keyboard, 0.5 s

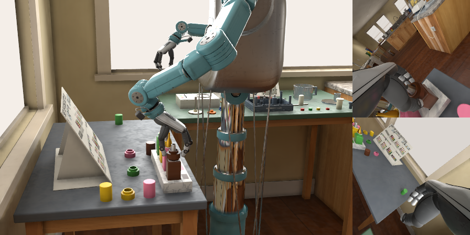R -55 310 2114, 0 100 0, -87 0 -49, 35, tips 16 22 124, 21 72 126, 4 72 125. L -3 462 1254, 0 100 0, -100 0 -2, 46, tips 15 -15 125, 21 -76 125, 4 -75 125. Base. Camera 588, 0 26 96, 100 -1 0

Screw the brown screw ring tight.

L> f1 w3 q55 z7 index 0 -1 0 middle 0 -1 0
